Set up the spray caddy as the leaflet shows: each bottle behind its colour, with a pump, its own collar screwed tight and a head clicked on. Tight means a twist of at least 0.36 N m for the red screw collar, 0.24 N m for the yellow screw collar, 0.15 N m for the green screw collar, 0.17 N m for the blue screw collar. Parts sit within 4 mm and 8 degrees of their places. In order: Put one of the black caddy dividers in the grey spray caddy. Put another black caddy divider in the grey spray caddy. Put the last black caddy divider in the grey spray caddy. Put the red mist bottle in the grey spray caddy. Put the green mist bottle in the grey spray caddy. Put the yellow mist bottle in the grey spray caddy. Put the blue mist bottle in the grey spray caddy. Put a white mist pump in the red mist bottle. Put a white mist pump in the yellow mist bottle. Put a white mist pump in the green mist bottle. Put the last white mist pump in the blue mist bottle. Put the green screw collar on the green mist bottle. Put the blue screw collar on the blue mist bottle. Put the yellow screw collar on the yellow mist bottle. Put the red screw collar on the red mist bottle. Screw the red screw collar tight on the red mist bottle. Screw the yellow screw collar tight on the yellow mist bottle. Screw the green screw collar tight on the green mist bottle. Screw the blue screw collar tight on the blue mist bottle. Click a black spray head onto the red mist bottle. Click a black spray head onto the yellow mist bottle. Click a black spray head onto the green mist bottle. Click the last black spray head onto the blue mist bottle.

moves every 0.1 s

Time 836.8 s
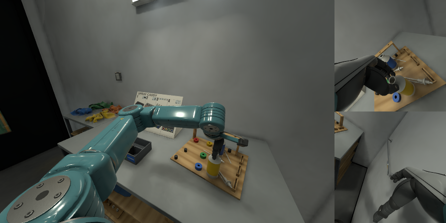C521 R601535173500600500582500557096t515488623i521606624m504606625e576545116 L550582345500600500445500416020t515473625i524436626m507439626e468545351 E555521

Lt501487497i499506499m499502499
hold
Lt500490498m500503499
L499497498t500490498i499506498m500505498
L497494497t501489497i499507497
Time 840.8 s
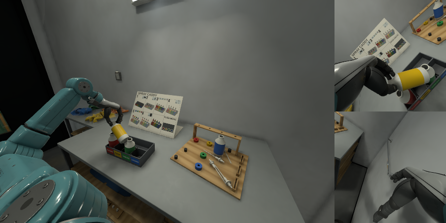C521 R601535173500600500582500557096t515488623i521606624m504606625e576544116 L433565383500600500446500416019t511471624i524436625m507438625e396558310 E555521

L516502488
L514502489t504488497i499507499m500504499
L510501493
L505501497499501500500
L503501499
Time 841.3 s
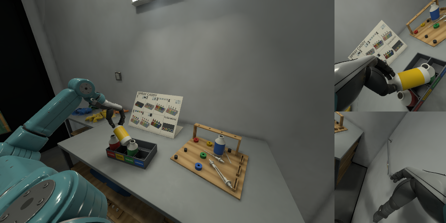C521 R601535173500600500582500557096t515488623i521606624m504606625e576544116 L438565379500600500446500416018t511471624i524436626m507438625e395559309 E555521

hold
L504500498t502488497
L509500493
L513500487
L515500485e500503499
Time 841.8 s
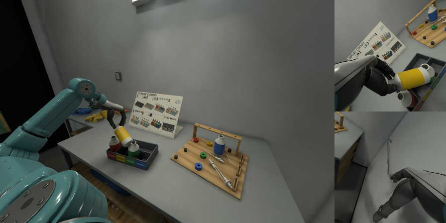C521 R601535173500600500582500557096t515488623i521606624m504606625e576544116 L440565376500600500446500416018t510470624i524436626m507438625e395559308 E555521

L513500487499500499500e500504499
L509501492e500504499
hold
hold
Lt503491498i500505499
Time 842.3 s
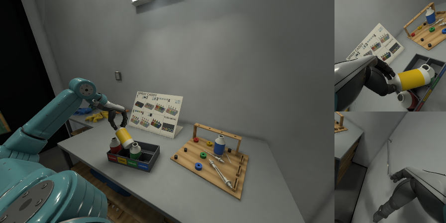C521 R601535173500600500582500557096t515488623i521606624m504606625e576544116 L443565373501600500446500416018t510470624i524437626m507438625e395560308 E555521

Lt503493499i500504499m499503499
L505501496
L510501490
L513501486
L513500485
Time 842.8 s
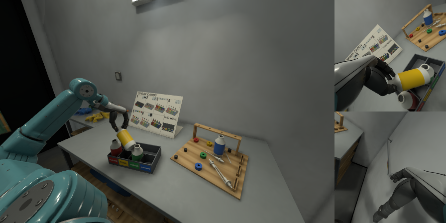C521 R601535173500600500582500557096t515488623i521606624m504606625e576544116 L446565369501600500446500416018t510471624i524437626m506438625e394560307 E555521

L511500488500500501500m500502499
hold
hold
hold
hold
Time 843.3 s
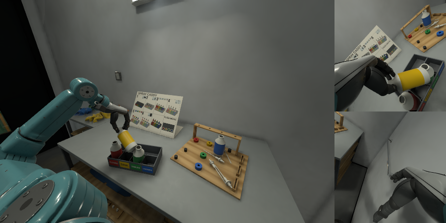C521 R601535173500600500582500557096t515488623i521606624m504606625e576544116 L448565367500600500446500416018t510471624i524437626m506438625e394560307 E555521

L499496501
L497490503
L496481504
L497473503t500494498i500502499m500505498e506492515
L498473502t503495499i500503499m500504499
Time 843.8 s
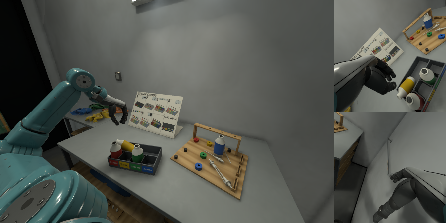C521 R601535173500600500582500557096t515488623i521606624m504606625e576544116 L446557368500600500446500416008t513464623i524441625m506440624e396557311 E555521

L499477502t502503502i500500501m500500501
L499486501500500500500t502502502i500501501m500502501e502490505
Lt501501502i500502501m500502502
Lt501496500i500505500m500504500
Lt500495500i500505500m500505500
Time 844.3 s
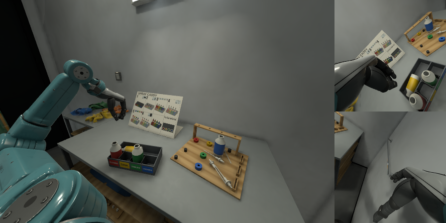C521 R601535173500600500582500557096t515488623i521606624m504606625e576544116 L446551369500600500446500416003t515462624i524445626m506444625e397554314 E555521

Lt500495500i500505500m500505500
Lt500496500i500504500m500505500
Lt500498499i500502499m500501499
Lt501492497i499505498m500504498
Lt501486495i498508497m499506497
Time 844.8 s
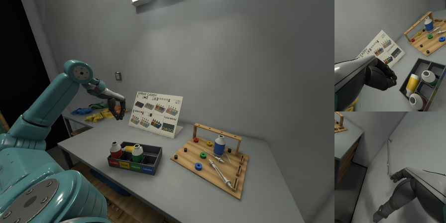C521 R601535173500600500582500557096t515488623i521606624m504606625e576544116 L446551369500600500446500416000t515458624i524449625m506449625e397554314 E555521

Lt502484494i498508497m499507496
Lm499507497
Lm500506497
Lt502487495
Lm500504498
Lt501491497i499501500m500505496
Lt500509503i501485504m499511486
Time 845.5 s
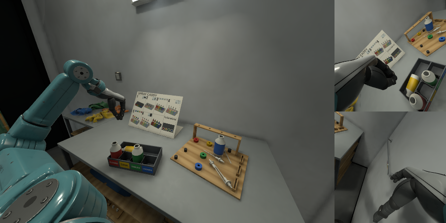C521 R601535173500600500582500557096t515488623i521606624m504606625e576544116 L446551369500600500446500416000t515456623i524449625m506450624e397554314 E555521

Lt499533504i497462503m498513469
Lt497544502i494452499m499508458
Lt499544498i492461496m500499466
Lt501530496i494477495m501494480
Lt502517496i496491497m501496492
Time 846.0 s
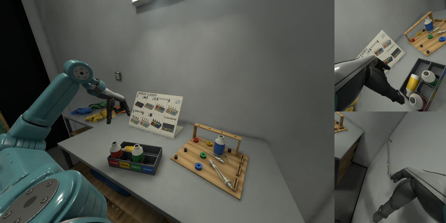C521 R601535173500600500582500557096t515488623i521606624m504606625e576544116 L446551369500600500446500416061t515504625i517398625m505458578e397554314 E555521

Lm501498497
Lt500498500i499501500
L500503501499497500500t500490501i500508502
L499507502498492500500t500484501i500511501
L499512503497487499500t500487501i500514501
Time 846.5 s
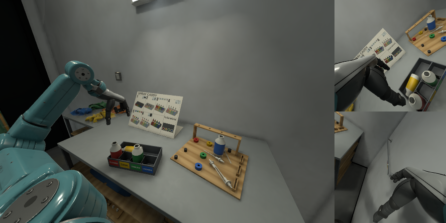C521 R601535173500600500582500557096t515488623i521606624m504606625e576544116 L445552369500600498451498413057t516502625i516402626m506457575e397554313 E555521

L498515503496484499500t500489500i500512500
L498516504495483500500t500488500i500512500
L498517504495482500500t500488500i500511500
L498517503495482499500t500489500i500511500
L498516503495482499500t500491500i500512500e499500499
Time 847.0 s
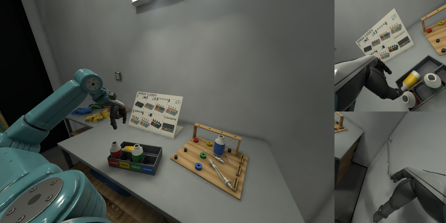C521 R601535173500600500582500557096t515488623i521606624m504606625e576544116 L445561371503599490481491402030t515484625i516421626m506457575e395552311 E555521

L499516503495482499500t500491500i500510500e501500502
L499517504495482500500t500499499i500504499m500500499e500499501
L498517504495482500500t500501500i500501500m500500499e500496501
L498516503496482500500t500498500i500502500m501500500e499489499
L498516503496482499500t500495499i500505499m500500499e500488500
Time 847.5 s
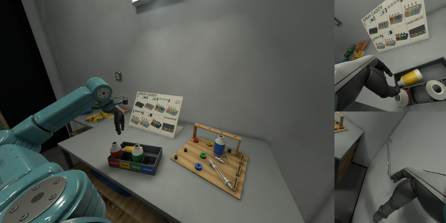C521 R601535173500600500582500557096t515488623i521606624m504606625e576545116 L444571372509598483515481403021t515479625i516429625m506457574e395550311 E555521

L498516503495483499500t500499500i500501500m500500501
L498517503495483499500t500498500i500502500
L497517503495482500500t500494499i500505499m500500499
L497516503495482500500t500499500i499500500m500499500
L498516503496482500500m500499500
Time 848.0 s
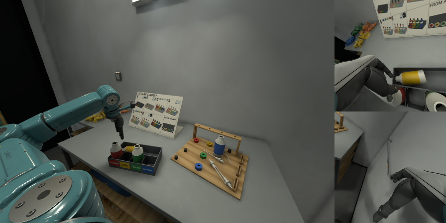C521 R601535173500600500582500557096t515488623i521606624m504606625e576545116 L443579374516596478542473413013t515473624i516434625m506457574e397548313 E555521

L498517503496482500500m500500501e503490504
L498516503495483499500
L498513502496486499500
L499510502497489500500
L499506501498493500500
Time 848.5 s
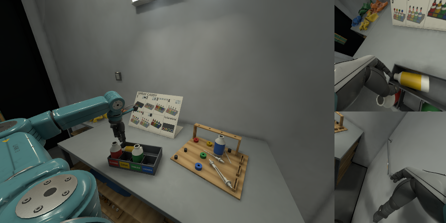C521 R601535173500600500582500557096t515488623i521606624m504606625e576544116 L442586375524594477566466432016t515475624i515431625m506456574e398545316 E555521

hold
hold
L500511500
L500521499
L499521499
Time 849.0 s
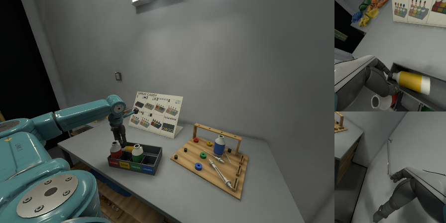C521 R601535173500600500582500557096t515488623i521606624m504606625e576544116 L442592375525594476568465436016t515475624i515431625m506456574e398545316 E555521

L500515500501500500500
L504509500
L508504499
L510502499
L511501499500499500500
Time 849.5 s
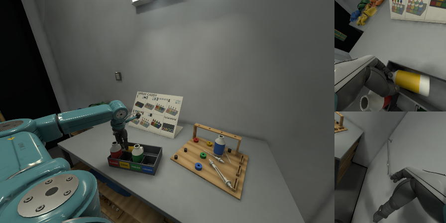C521 R601535173500600500582500557096t515488623i521606624m504606625e576544116 L445597375525594477568466435016t515475624i515431625m506456574e399545317 E555521

L513500499499495500500
L516499499499491499500
L518499499499488498500
L519500499499487498500
L519500499498488498500
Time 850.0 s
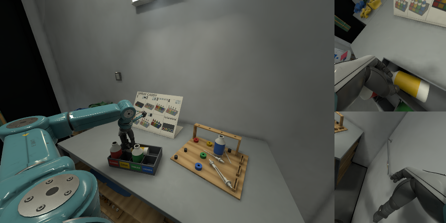C521 R601535173500600500582500557096t515488623i521606624m504606625e576544116 L454596374531593481578464448016t515475624i515431625m506456574e403545323 E555521

L520500499498490498500
L520500499499491498500
L519500498499491497500
L518500498499492497500
L516500499499494498500
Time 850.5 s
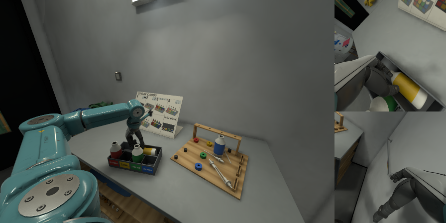C521 R601535173500600500582500557096t515488623i521606624m504606625e576544116 L463596374537591484583459463016t515475624i515431625m506456574e409546329 E555521

L514500499499496499500
L509500499
L502498500499499497500
L496497501498498494500
L491496502497497491500e490503490
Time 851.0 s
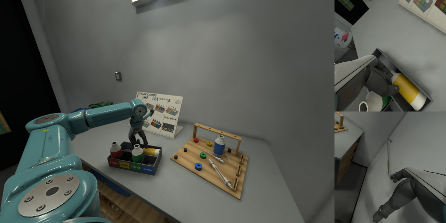C521 R601535173500600500582500557096t515488623i521606624m504606625e576544116 L468595374543589484583454469016t515475624i515431625m506456574e410546330 E555521

L489496503497497490500e488504488
L490496503497497491500
L493497502498497493500
L497499501499498496500
hold
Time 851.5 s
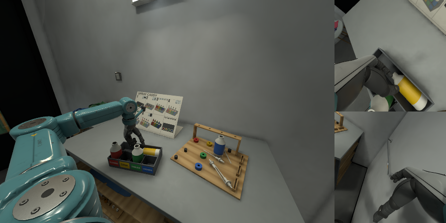C521 R601535173500600500582500557096t515488623i521606624m504606625e576545116 L464594375556581483577441476016t515475624i515431625m506456574e405547325 E555521

L500500500
hold
L499500500t500497500i500502500
L496503501499499497500t500495500i500504500
L492506502498497494500t500495500i500504500
L490507502497496491500t500495500i500505500
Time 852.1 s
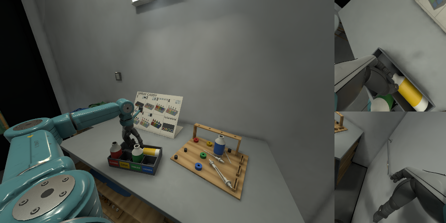C521 R601535173500600500582500557096t515488623i521606624m504606625e576545116 L463595375560578483575438478011t515472624i515434625m506456574e404547324 E555521

L489508502497496490500t500496500i500505500
L490510502497497489500t500499500i500501500
L493510501497497489500t500495499i501505499m500500499
L495510501497497490500t500499500i500501500m499500500
L497509500498498490500t500495499i501506499m500500499
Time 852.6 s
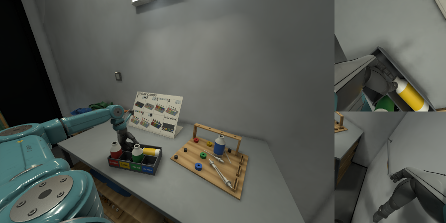C521 R601535173500600500582500557096t515488623i521606624m504606625e576545116 L459600376576562483561422487003t516467624i516439625m506456574e400549318 E555521

L498508500498498491500t500501501i500500501m500500501
L499507500499498493500t500497499i500503499m501500500
L499504501500499496500t499502501i499498501m500500501
L499501500t500501500
hold
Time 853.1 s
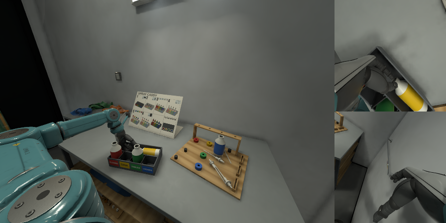C521 R601535173500600500582500557096t515488623i521606624m504606625e576545116 L459602376582555484554416489003t515466624i515440626m506457574e398551316 E555521

Lt500501500
L501500500499500499500
L502501499499500496500
L503501499499500494500
L504501499499500494500
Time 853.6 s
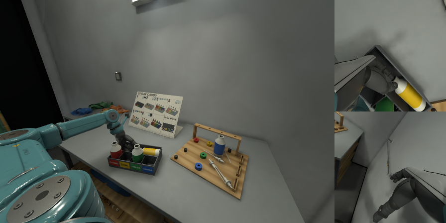C521 R601535173500600500582500557096t515488623i521606624m504606625e576545116 L460602376585550483549413490004t515467624i515439626m506456575e398552316 E555521

L505501499499500495500
L505501499499500495500e500506500
L504501499499500496500e500505500
Le500502500
hold
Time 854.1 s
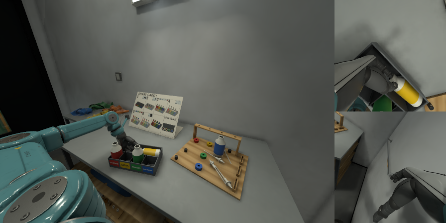C521 R601536173500600500582500557096t515488623i521606624m504606625e576545116 L462603375588544482543410492004t515467624i515440626m506456575e398554316 E555521

hold
Lt500497500i501504499
Lt500495500i501507500
L501500500i501506500
Lt500496500i501505500
Lt500496500i501505499
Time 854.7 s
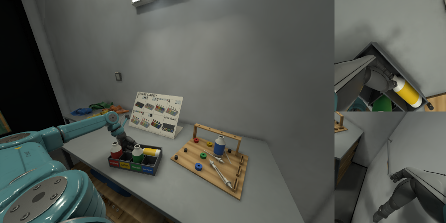C521 R601535173500600500582500557096t515488623i521606624m504606625e576545116 L462602375588544482543410492000t515463624i516445626m506456575e398554316 E555521

Lt500498500
Lt500493497i501509496m500500498
Lt501487495i502514494m500500497
Lt502485494i503515494
L499499500m500500497
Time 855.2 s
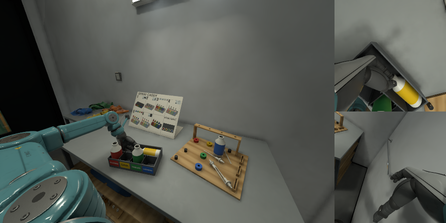C521 R601535173500600500582500557096t515488623i521606624m504606625e576545116 L462602375588544482543410492000t515461624i517448625m506456572e398554316 E555521

L498495500501500503500m500500497
L497490501502500507500m500500497
L497485501502500511500i498514494m500500497
L497483501503500513500
L498481500505501515500t504486495i499514494m500500497
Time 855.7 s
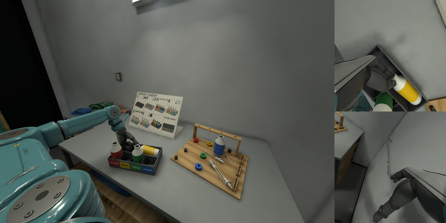C521 R601535173500600500582500557096t515488623i521606624m504606625e576545116 L460597376581556484555417489000t514460623i517448625m506456568e399551317 E555521

L498479499506501516500
L499480499508502516500m500500497
L500482498510503515500e503498504
L501486498511506512500e501498501
L502489498512509509500t505486495m500499498e499497498
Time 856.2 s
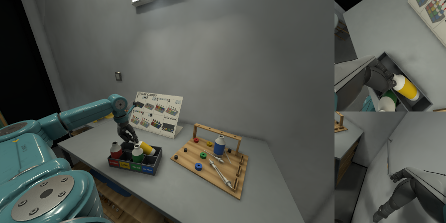C521 R601535173500600500582500557096t515488623i521606624m504606625e576545116 L459587375562578492574439473000t514460624i517448625m506456564e400547319 E555521

L502492497512511508500e497499496
L502493497512511507500
L502493498512511507500
L502494497512512506500
L502495497511512506500
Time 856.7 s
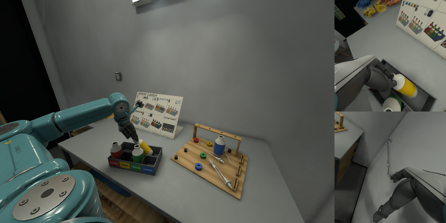C521 R601535173500600500582500557096t515488623i521606624m504606625e576545116 L460584374549587499573459445000t515461624i517449625m506455563e398546316 E555521

L502495498511513506500
L502496499510515506500
L501497499508515505500
L501498498508515505500
L501498498508515505500
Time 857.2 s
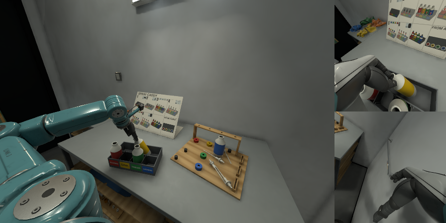C521 R601535173500600500582500557096t515488623i521606624m504606625e576545116 L460582374541591503560476424000t515461624i517449625m506455563e396546311 E555521

L502497498508516505500e495504490
L502497499508516505500
L502498499508515505500
L501498498508515506500
L501498499506516506500
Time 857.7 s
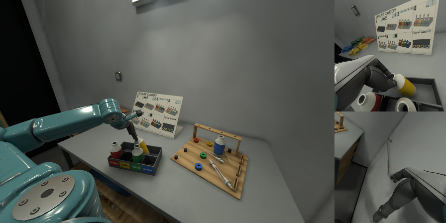C521 R601535173500600500582500557096t515488623i521606624m504606625e576545116 L461581373532595507534496406000t516461624i517449625m506455563e393546306 E555521

L501498500503517506500
L502498501503517507500
L502498500503516507500
L501498500502516507500e499502499
L501499500502516507500
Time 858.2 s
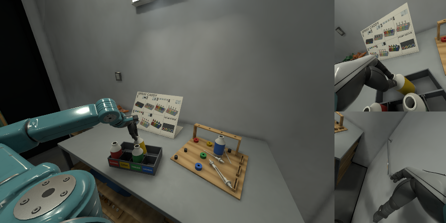C521 R601535173500600500582500557096t515488623i521606624m504606625e576545116 L461580373521598504503504400000t516461624i517449625m506455563e392546304 E555521

L502499500503517507500
L502499499503517507500
L501498499502516507500
L501498500502516507500
L501499500502513505500
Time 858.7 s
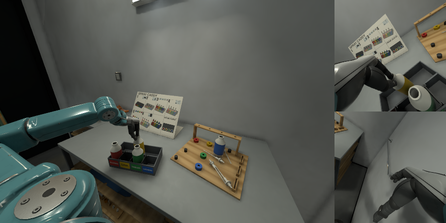C521 R601535173500600500582500557096t515488623i521606624m504606625e576545116 L462580373509600504471507404000t516461624i517449625m506455563e392545304 E555521

L501499500502509504500
L501499500501505502500
hold
hold
L498494501500505500500e500504500
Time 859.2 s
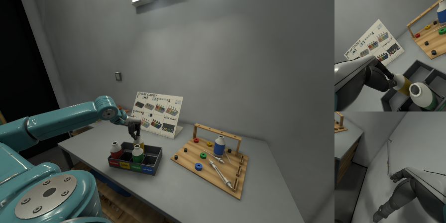C521 R601535173500600500582500557096t515488623i521606624m504606625e576545116 L462579373506600505463507408000t516461624i517449625m506455563e392544304 E555521

L497487502501510500500
L496483503501514500500
L495479503502517500500
L492476503502518499500
L489475502502517499500
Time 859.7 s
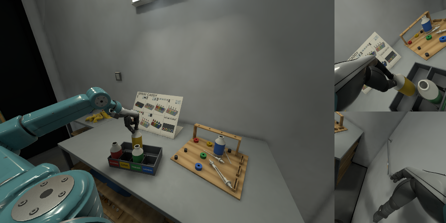C521 R601535173500600500582500557096t515488623i521606624m504606625e576545116 L459570374508600506440510421000t516461624i517449625m506455563e392546304 E555521

L487475500502517500500
L487478497502518500500e502507505
L488485490501517500500e501509502
L489492483501515500500
L491498479501513500500
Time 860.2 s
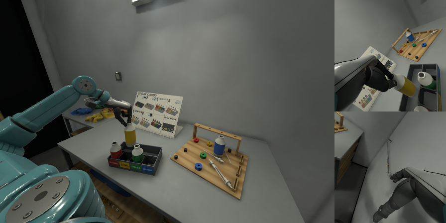C521 R601535173500600500582500557096t515488623i521606624m504606625e576545116 L453560371510599507420512442000t516461624i517449625m506455563e392550304 E555521

L493502477501512500500
L494503478501510500500
L495503482500508499500
L497502489500505500500
hold
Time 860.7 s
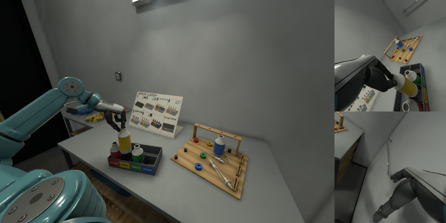C521 R601535173500600500582500557096t515488623i521606624m504606625e576545116 L450561360512599507410514458000t516461624i517449625m506455563e390554298 E555521

hold
hold
L500505500500500499500
L501511500501500498500i502513494
L501514500502500498500
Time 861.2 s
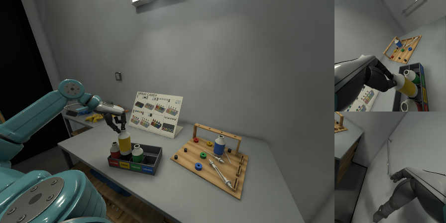C521 R601535173500600500582500557096t515488623i521606624m504606625e576545116 L450563360513599508410515459000t516461624i517449625m506455563e390555297 E555521

L500515500
L500512500
L500510500
L500509500
L500510500
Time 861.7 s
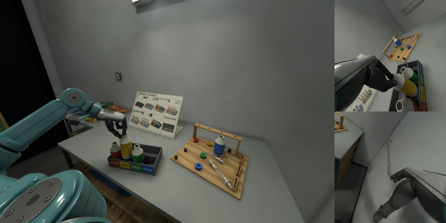C521 R601535173500600500582500557096t515488623i521606624m504606625e576545116 L450570360514599509410516459000t516461624i517448625m506455563e389558294 E555521

L500514500
L500518500
L500520499
L500520500
L500517500
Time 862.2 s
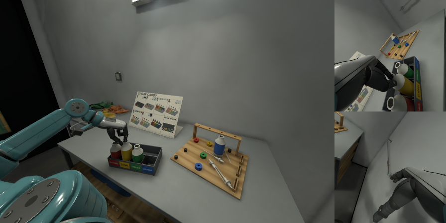C521 R601535173500600500582500557096t515488623i521606624m504606625e576545116 L450579360514599509410516459000t516461624i517448625m506455563e389561290 E555521

L500512500e501507498
L500506500
L500502500
hold
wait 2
L499501500t503489496i502510497
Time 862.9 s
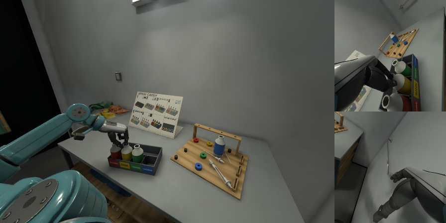C521 R601535173500600500582500557096t515488623i521606624m504606625e576545116 L450582360514599509410516459000t516461624i517448625m506455563e389563290 E555521

Lt501496499i501503499
Lt500501500i500500499
Lt500502500i500499499
Lt500502500i499499500
Lt500502500i499498500
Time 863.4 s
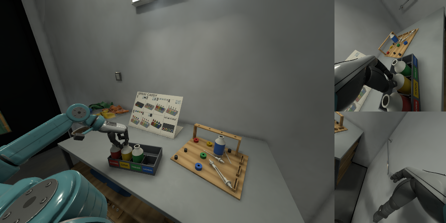C521 R601535173500600500582500557096t515488623i521606624m504606625e576545116 L450583360514599509410516459000t516463624i517446625m506455563e389564290 E555521

L500499500
L500495500
L500490500t500499500
L500485500
L500482502500499500500t501501500i500498500
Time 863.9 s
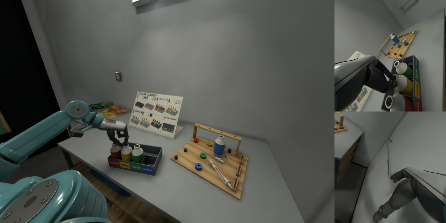C521 R601535173500600500582500557096t515488623i521606624m504606625e576545116 L450579360514599509410516459000t516463624i516445625m506455563e389562291 E555521

L499485508499495500500t500505500i499493500m500501505
L496491514497491501500t500506500i499492500m500501504
L495496521497487502500t499505500m500501508
L494498525497484503500
L494499527496483503500m500499504
